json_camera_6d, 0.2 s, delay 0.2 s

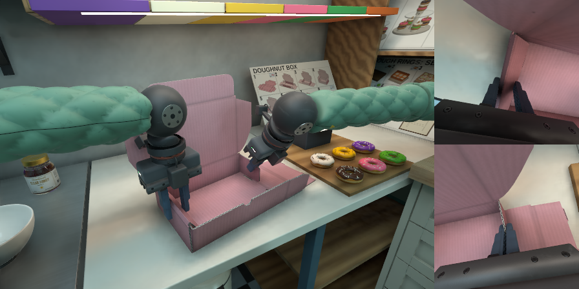R 98 59 621, -28 59 76, 82 -27 51, 2. L -84 133 473, 5 91 41, 82 -27 50, 28. Base. Camera 354, -4 -91 -40
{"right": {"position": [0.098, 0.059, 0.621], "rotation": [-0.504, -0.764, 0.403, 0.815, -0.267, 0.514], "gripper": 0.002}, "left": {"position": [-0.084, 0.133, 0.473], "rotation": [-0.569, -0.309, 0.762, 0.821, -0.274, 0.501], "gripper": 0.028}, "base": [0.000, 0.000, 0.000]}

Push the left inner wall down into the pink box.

{"right": {"position": [0.097, 0.060, 0.622], "rotation": [-0.502, -0.764, 0.405, 0.817, -0.265, 0.512], "gripper": 0.000}, "left": {"position": [-0.084, 0.132, 0.474], "rotation": [-0.567, -0.309, 0.764, 0.822, -0.274, 0.499], "gripper": 0.018}, "base": [0.000, 0.000, 0.001]}
